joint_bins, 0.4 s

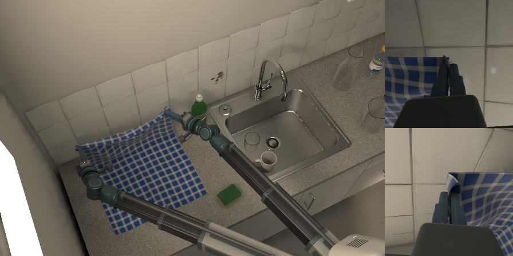R joints -59 207 216 37 -20 51, 554 751 1169, 31 91 -28, -9 -27 -96, 2. L joints 85 137 159 66 -43 18, 269 1027 1168, 68 68 -28, 20 20 96, 2. Torso joints 747. Camera -387 295 2710, 50 18 -85, 33 -95 -1

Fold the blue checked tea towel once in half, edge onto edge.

128 128 128 131 129 125 7 128 128 128 129 128 127 8 107
